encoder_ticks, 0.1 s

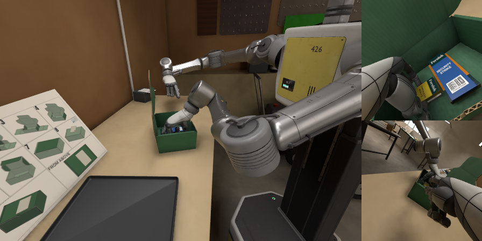R joints 30 77 -37 78 -45 81 84, 525 -416 942, -1 24 -97, 0 97 24, 0, tips 30 105 101, 29 155 105, 5 37 83, -10 34 77. L joints 66 16 -80 107 29 -97 100, 561 -117 865, 0 1 -100, -100 0 0, 21, tips 15 -25 122, 17 -76 124, 7 -48 69, -11 -46 62. Torso joints 702. Camera 636 527 1263, -14 -89 -43, -98 17 -4
2389,2929,1622,2930,1532,2971,3006,0,30,105,101,29,155,105,5,37,83,-10,34,77,2802,2228,1138,3265,2377,942,3189,21,15,-25,122,17,-76,124,7,-48,69,-11,-46,62,702

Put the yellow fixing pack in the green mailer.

2389,2929,1622,2931,1532,2971,3006,0,30,105,101,29,154,105,5,37,83,-10,34,77,2806,2230,1145,3271,2384,935,3187,26,15,-20,122,17,-81,124,7,-47,71,-11,-46,62,702
